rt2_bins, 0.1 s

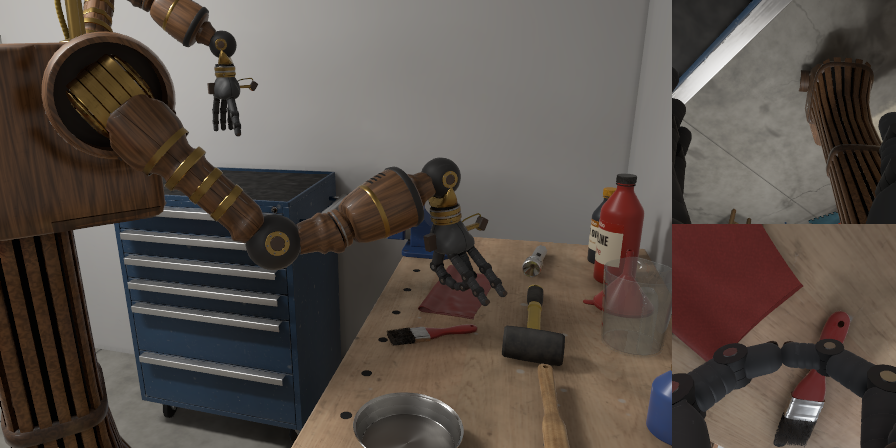R 651 -418 66, 12 -10 -99, 7 -99 11, 0, tips 0 -10 129, 23 102 130, 0 5 131, -23 102 130. L 435 370 327, 0 0 -100, 0 -100 0, 126, tips 0 76 145, 23 -74 147, 0 -74 147, -23 -74 147. Camera -17 -1232 534, 42 86 -30, 89 -45 -3

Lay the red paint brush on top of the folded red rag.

0 120 124 131 133 128 118 196 128 123 129 128 129 128 128 134 128 128 128 128 128 128 128 128 128 128 0 128 128 128 128 128 128 128 128 128 128 128 128
